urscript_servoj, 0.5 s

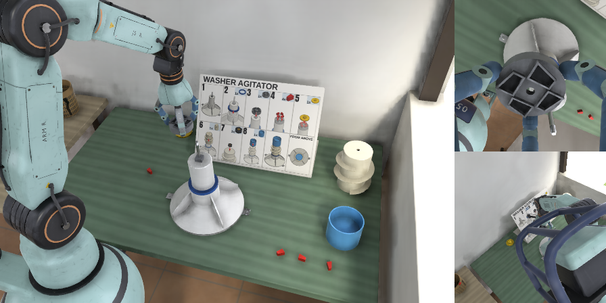R joints 16 8 112 3 53 72, 396 -113 285, 0 1 -100, 0 -100 -1, 63, tips 0 -40 146, 35 20 146, -33 19 146. Torso joints 280. Base. Camera -355 -545 976, 67 27 -69, 31 -95 -7
servoj([0.2844, 0.1445, 1.9523, 0.0587, 0.9179, 1.2496])
rq_move(142)
set_thumb([0.000, -0.040, 0.146])
set_index([0.035, 0.020, 0.146])
set_middle([-0.033, 0.019, 0.146])
set_torso([0.280])
set_base([0.000, 0.000, 0.0000])

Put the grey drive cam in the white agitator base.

servoj([0.4836, 0.0719, 1.9887, 0.0769, 0.9717, 1.0439])
rq_move(169)
set_thumb([0.000, -0.027, 0.143])
set_index([0.020, 0.011, 0.142])
set_middle([-0.020, 0.012, 0.143])
set_base([0.000, 0.000, -0.0001])
